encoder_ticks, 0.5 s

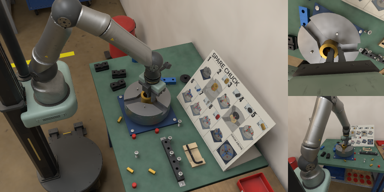R joints 44 24 23 113 -12 46 -45, 455 -200 113, 0 0 -100, 50 -87 0, 12. Torso joints 539. Base. Camera 155 -968 1140, 21 59 -78, 95 -31 1
2554,2322,2305,3328,1907,2571,1540,12,539,0,0,2048

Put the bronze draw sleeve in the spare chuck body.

2560,2337,2313,3333,1895,2557,1551,0,539,0,0,2048
